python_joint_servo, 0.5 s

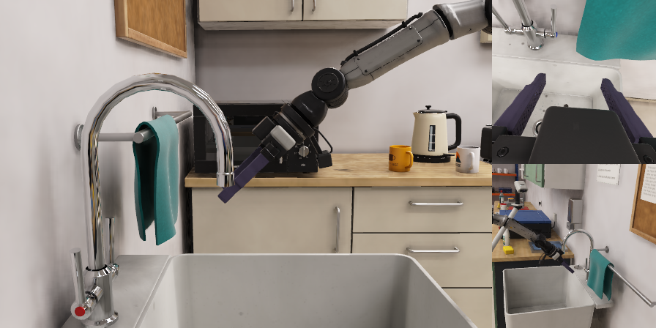R joints -40 8 36 76 23 15 -26, 456 408 478, 48 53 -70, 72 -69 -2, 80. Camera -137 934 656, 71 -68 -17, -69 -72 -1
arm.servo_j([-0.689, 0.147, 0.622, 1.329, 0.394, 0.269, -0.447])
arm.gripper.move(0.080)

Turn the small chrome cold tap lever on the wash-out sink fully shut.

finish()
